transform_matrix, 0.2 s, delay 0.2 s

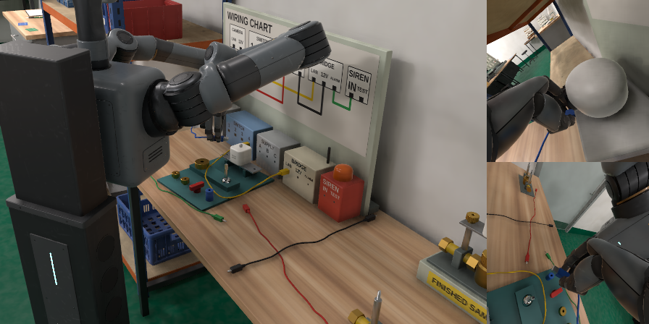R 327 -158 189, 0 -1 -100, -98 -20 0, 10, tips 17 32 124, 25 59 125, 6 59 124, -14 43 56. L 706 83 65, 7 1 -100, -44 -90 -4, 9, tips 15 -33 123, 24 -58 125, 6 -60 124, -14 -43 56. Base. Camera -815 -729 747, 82 35 -45, 40 -92 2
right matrix: 0.202 -0.979 -0.002 0.327 -0.979 -0.202 -0.007 -0.158 0.006 0.003 -1.000 0.189; gripper: 0.010; thumb: 0.017 0.032 0.124; index: 0.025 0.059 0.125; middle: 0.006 0.059 0.124; ring: -0.014 0.043 0.056
left matrix: 0.895 -0.441 0.069 0.706 -0.443 -0.896 0.010 0.083 0.058 -0.040 -0.998 0.065; gripper: 0.009; thumb: 0.015 -0.033 0.123; index: 0.024 -0.058 0.125; middle: 0.006 -0.060 0.124; ring: -0.014 -0.043 0.056
base: 0.000 0.000 0.000

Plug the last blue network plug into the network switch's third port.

right matrix: 0.202 -0.979 -0.003 0.328 -0.979 -0.202 -0.005 -0.159 0.004 0.004 -1.000 0.189; gripper: 0.000; thumb: 0.019 0.051 0.118; index: 0.024 0.048 0.121; middle: 0.006 0.052 0.121; ring: -0.013 0.042 0.057
left matrix: 0.892 -0.445 0.074 0.706 -0.447 -0.895 0.005 0.080 0.064 -0.037 -0.997 0.066; gripper: 0.000; thumb: 0.021 -0.056 0.115; index: 0.023 -0.041 0.119; middle: 0.006 -0.049 0.120; ring: -0.013 -0.043 0.056
base: 0.000 0.000 -0.002
